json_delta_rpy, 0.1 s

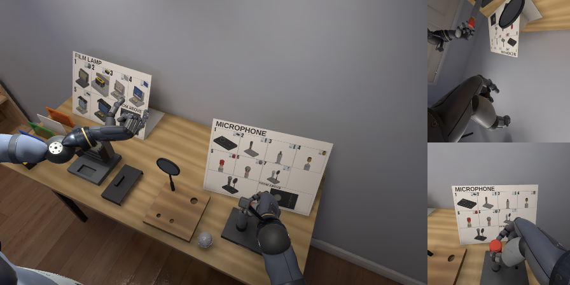R 516 -194 1011, 16 55 -82, 97 -25 2, 15, tips 15 26 124, 15 67 125, 7 45 62, -10 43 56, -22 42 51. L 558 200 1221, 95 0 31, -12 92 36, 39, tips 16 -10 124, 15 -84 125, 6 -43 74, -10 -40 66, -22 -40 59. Camera 136 -241 1776, 57 25 -78, 41 -91 1

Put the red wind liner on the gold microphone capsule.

{"right": {"position": {"x": 0.2, "y": -0.1, "z": -2.3}, "grip": 0.01}}
